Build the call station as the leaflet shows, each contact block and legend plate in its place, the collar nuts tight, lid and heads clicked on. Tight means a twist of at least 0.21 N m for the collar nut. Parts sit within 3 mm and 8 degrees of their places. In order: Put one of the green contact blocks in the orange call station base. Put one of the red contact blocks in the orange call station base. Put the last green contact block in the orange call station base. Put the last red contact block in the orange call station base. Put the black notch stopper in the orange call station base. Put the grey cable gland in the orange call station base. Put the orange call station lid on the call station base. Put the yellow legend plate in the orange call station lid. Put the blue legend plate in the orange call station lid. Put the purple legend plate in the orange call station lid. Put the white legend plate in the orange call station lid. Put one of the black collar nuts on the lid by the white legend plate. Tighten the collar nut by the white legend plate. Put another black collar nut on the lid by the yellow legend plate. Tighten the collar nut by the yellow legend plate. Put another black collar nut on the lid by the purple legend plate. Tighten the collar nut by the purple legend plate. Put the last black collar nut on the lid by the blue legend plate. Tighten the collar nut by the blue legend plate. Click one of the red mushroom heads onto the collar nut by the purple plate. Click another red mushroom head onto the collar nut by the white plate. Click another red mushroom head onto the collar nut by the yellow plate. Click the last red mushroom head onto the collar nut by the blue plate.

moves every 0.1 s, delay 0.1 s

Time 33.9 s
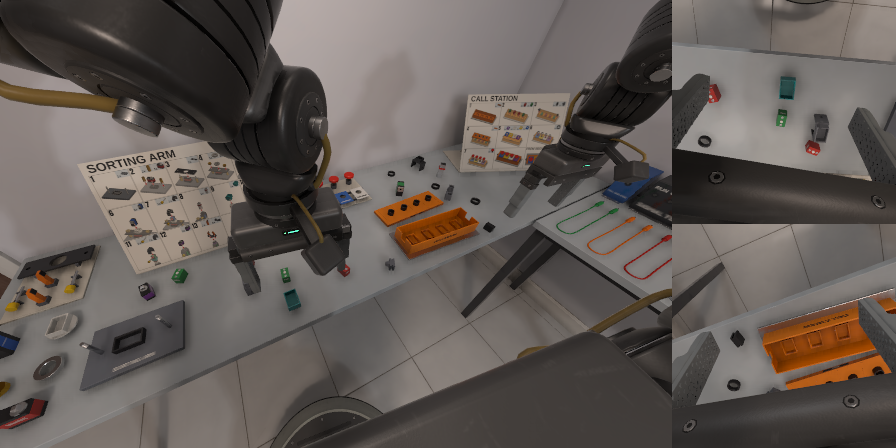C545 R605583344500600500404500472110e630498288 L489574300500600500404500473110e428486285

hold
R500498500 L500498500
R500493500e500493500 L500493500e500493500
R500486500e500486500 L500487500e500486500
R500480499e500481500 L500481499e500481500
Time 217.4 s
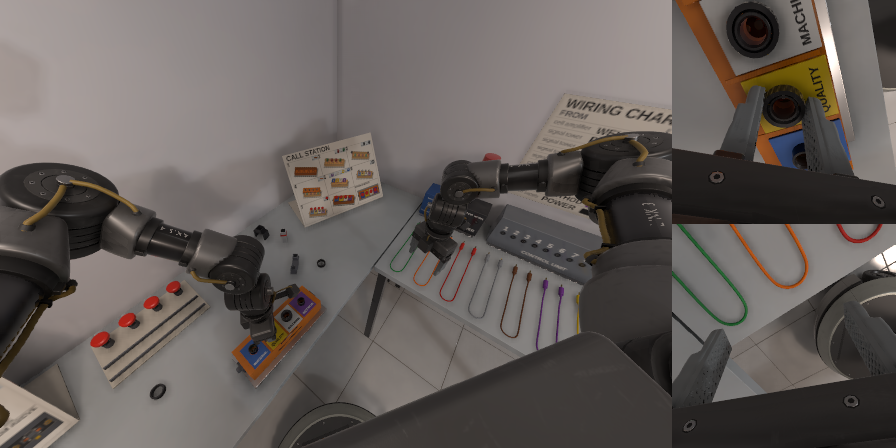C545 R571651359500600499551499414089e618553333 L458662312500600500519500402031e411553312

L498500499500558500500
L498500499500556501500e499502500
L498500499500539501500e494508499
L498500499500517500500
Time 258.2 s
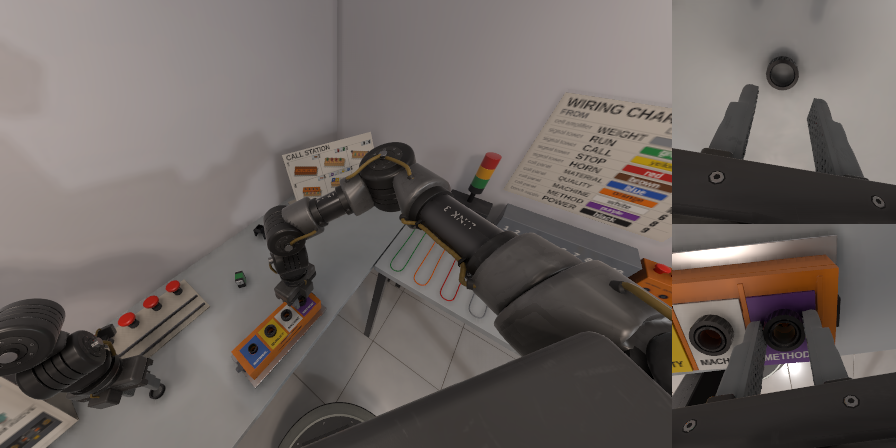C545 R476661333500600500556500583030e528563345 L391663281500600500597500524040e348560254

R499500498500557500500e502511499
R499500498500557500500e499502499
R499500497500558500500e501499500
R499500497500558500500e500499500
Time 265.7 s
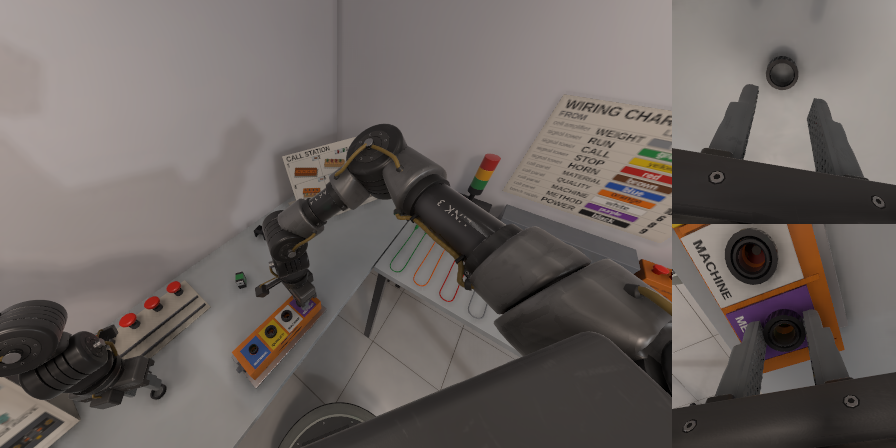C545 R476663333500600500441500581031e523555343 L391664282500600500597500524040e348561254

R500500499500553500500
R500500499500552501500
R500500499500553501500
R500500498500553500500
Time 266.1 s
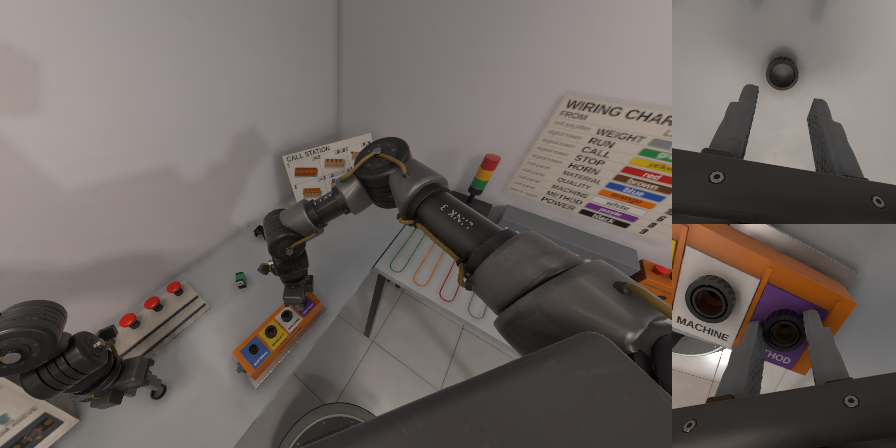C545 R476663333501600500504500600031e526561344 L391664281500600500597500524040e348561253

R500500498500552500500
R500500498500552500500e503511500
R500500498500552500500
R499500497500553500500e503508500
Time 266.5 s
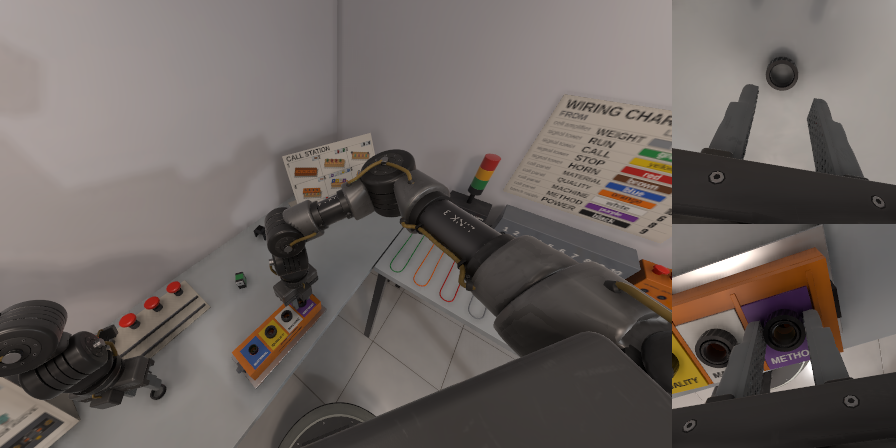C545 R476663333500600500578500563031e529567345 L391664281500600500597500524040e348561253

R499500497500552500500e501502500
R499500497500552500500
R499500497500553500500e500497500
R499500497499552501500
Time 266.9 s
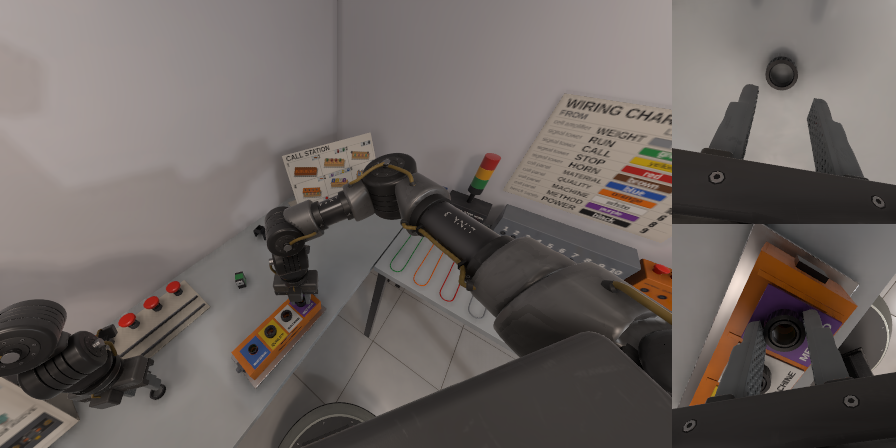C545 R476663333500600500600500492031e529569345 L391664281500600500597500524040e348561253

R498500497499552501500e499498500
R498500497500552501500e500500500
R498500497500550501500e501502500
R498500498500546501500e499498500
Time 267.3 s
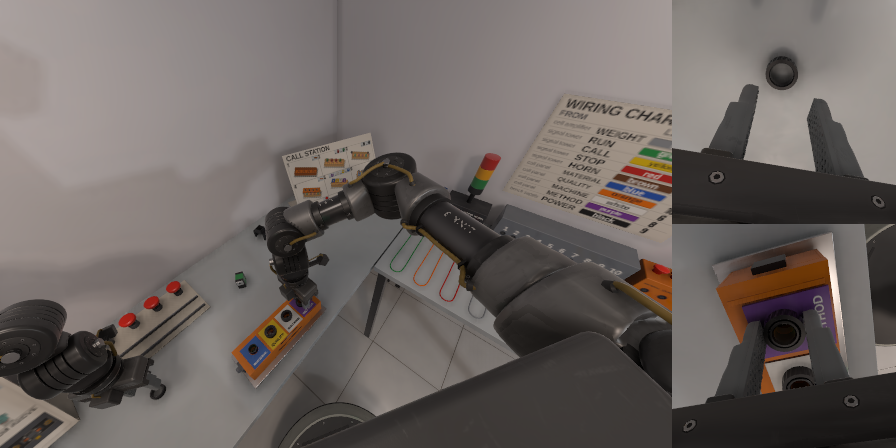C545 R476663333501600500567500426031e529568345 L391664282500600500597500524040e347561253

R497500498500539501500
R497500498500530501500
R498500499500521501500
R500500499500511501500
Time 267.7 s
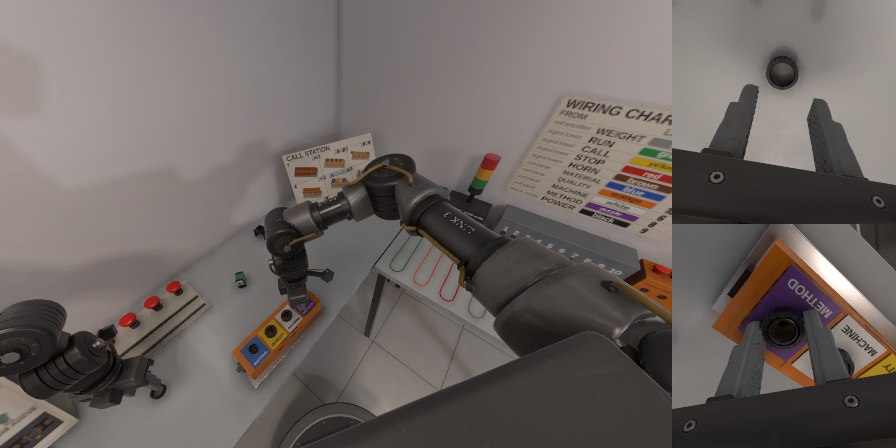C545 R476663333500600500517500402031e529569345 L391664282500600500597500524040e348561254

hold
hold
R500500499499508500500
R500500499499515500500e499497500
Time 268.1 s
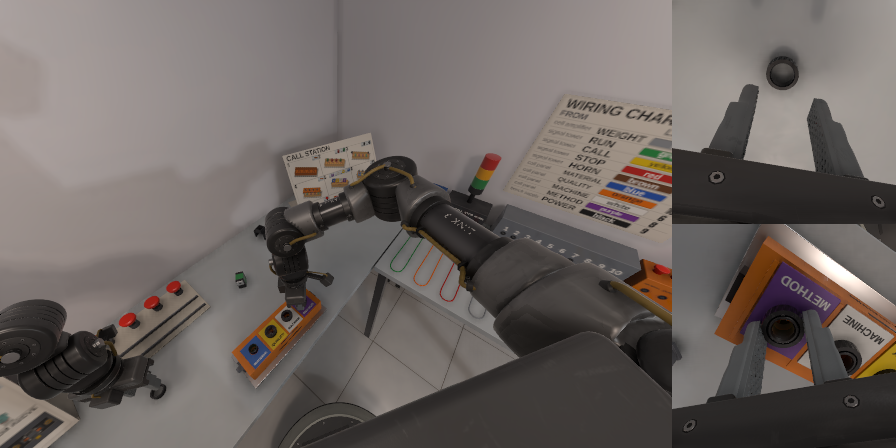C545 R476663333500600500508500400030e530570345 L391664282500600500597500524040e348561253

R501500499500512500500
R501500499500506500500
hold
hold
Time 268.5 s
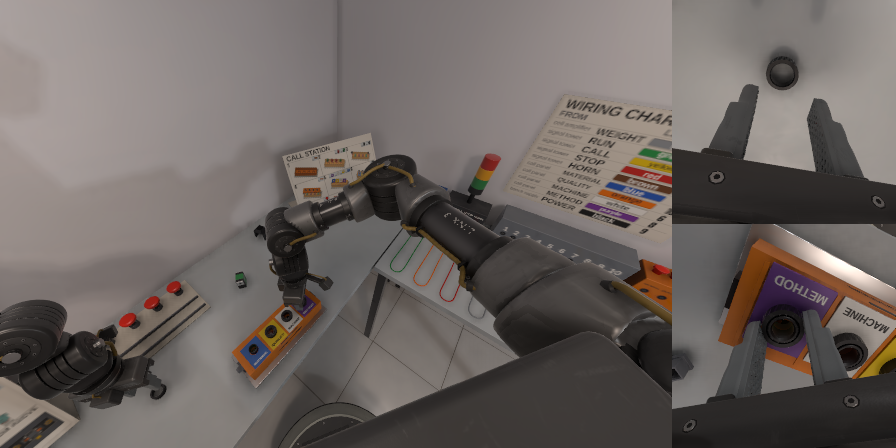C545 R476663333500600500495500400030e530569345 L391664282500600500597500524040e348561253

R501500499500501500510 L500499500500500500504
hold
hold
L501500499
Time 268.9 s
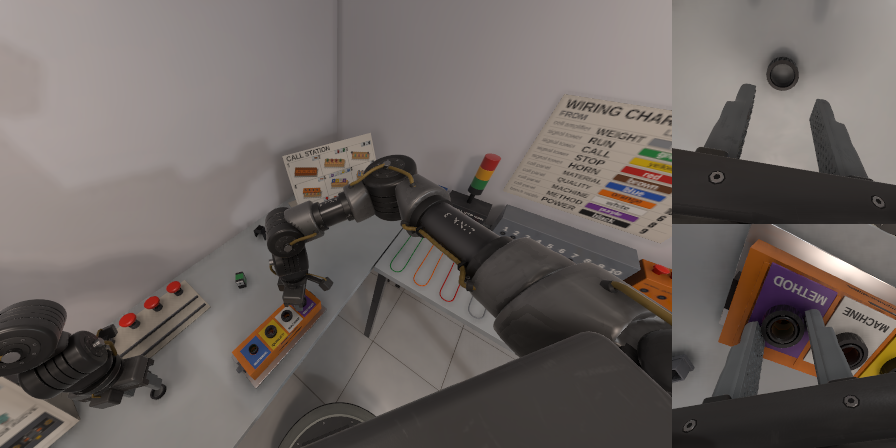C545 R476663333500600500494500400040e530569345 L391664282500600500597500524044e348561253

R500498500 L501502500
R500488500 L500509501
R503478501e503477504 L498518501
R516474505e514469508 L498525501
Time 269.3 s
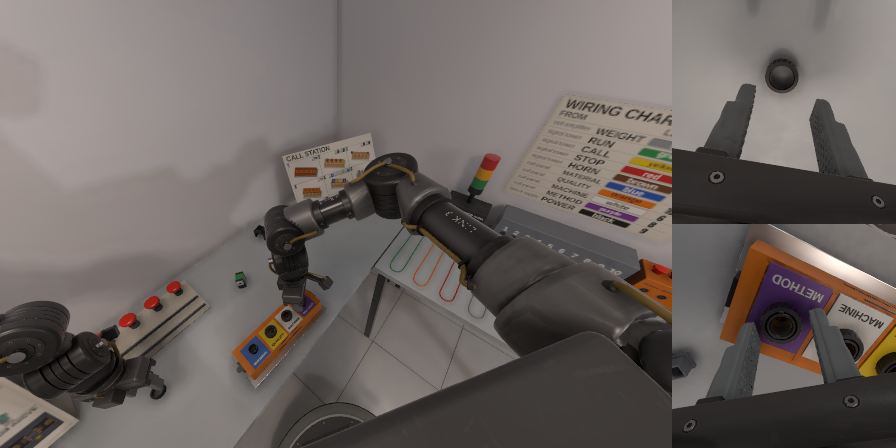C545 R476660333500600500493500400040e530568345 L391666282500600500597500524044e348562254

R531477508e527473511 L499527501
R543486512e542483512 L500523501
R551496514 L501517501
R554499515 L500509501
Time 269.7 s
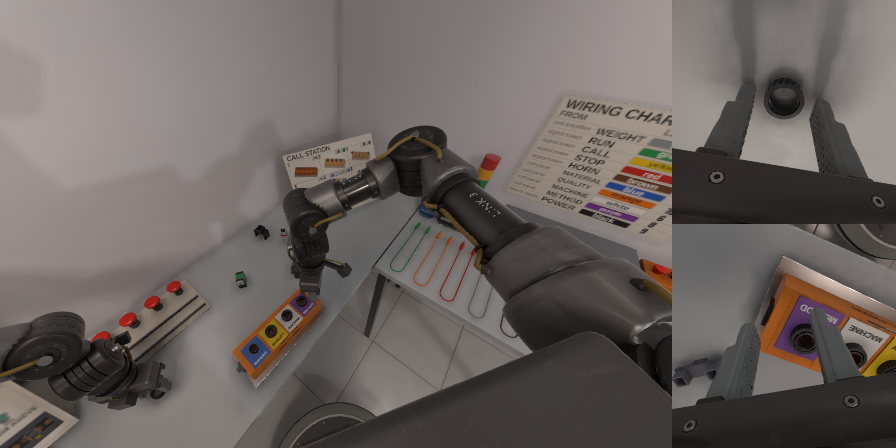C545 R490652336499600501493501400040e540557349 L390677282500600500597500524044e350568256

R553499515
R552499515
R553499515e553493500
R553499515
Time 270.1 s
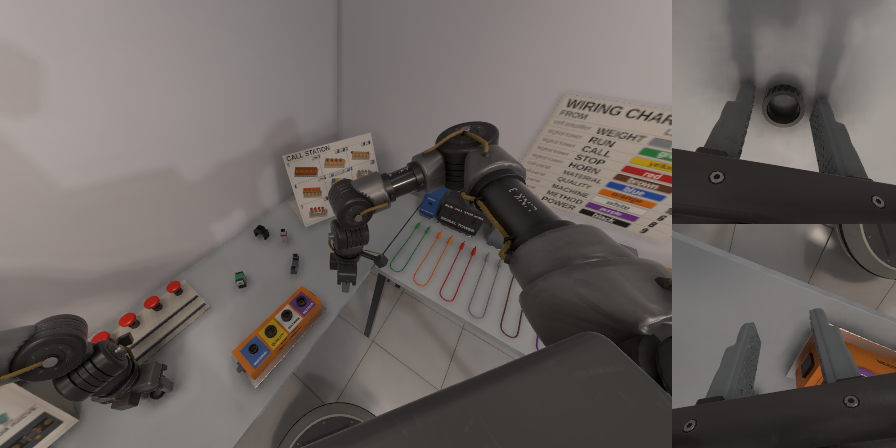C545 R512652342499600500493500400040e563556352 L390678282500600500597500524044e350570256

R553499515
R553500515
R553499515
R551499514
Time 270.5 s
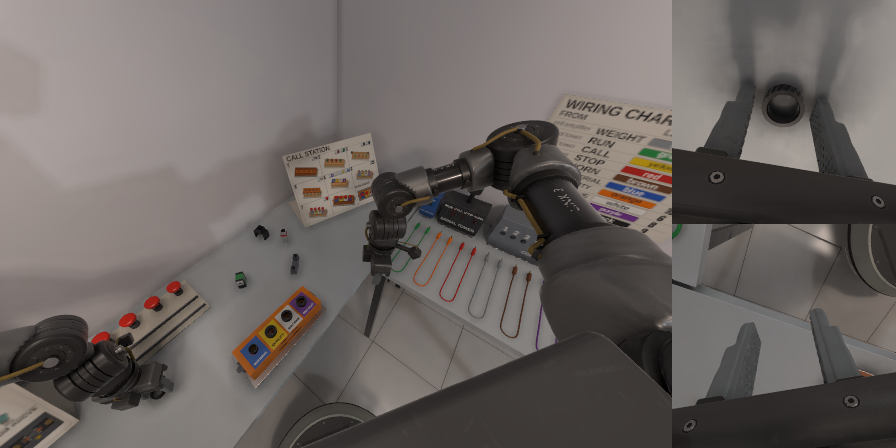C545 R534652348499600500493500400040e585555349 L390678282500600500597500524044e350570256

R547499513
R537499511
R527500508
R514500504
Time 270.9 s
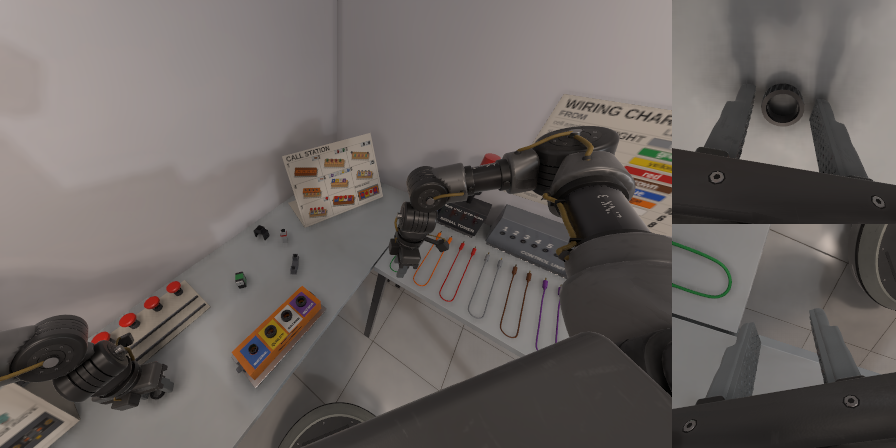C545 R551651353499600500493500400040e603554342 L390678282500600500597500524044e349570256

hold
hold
hold
hold
